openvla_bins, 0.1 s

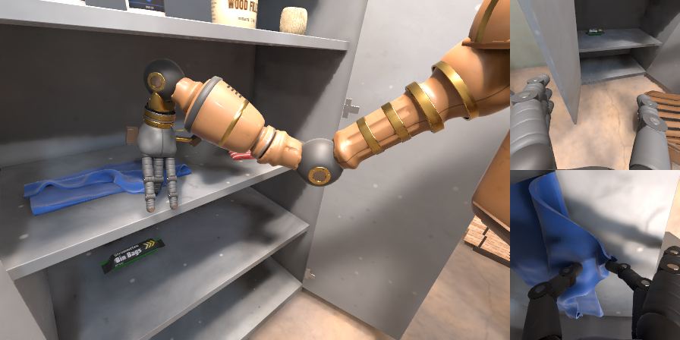R -242 29 555, -30 86 42, 53 52 -67, 34, tips 0 -29 144, 23 100 132, 0 23 145, -23 102 130. L -8 478 13, -41 -3 91, 91 -13 40, 126, tips 0 76 145, 23 -74 147, 0 -74 147, -23 -74 147. Camera 1074, 7 -89 -46

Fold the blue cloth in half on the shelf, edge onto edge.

127 128 129 128 127 128 0 128 135 124 128 126 130 128 119 122 128 127 129 128 128 128 128 128 128 255 128 128 128 128 128 128 128 128 128 128 128 128
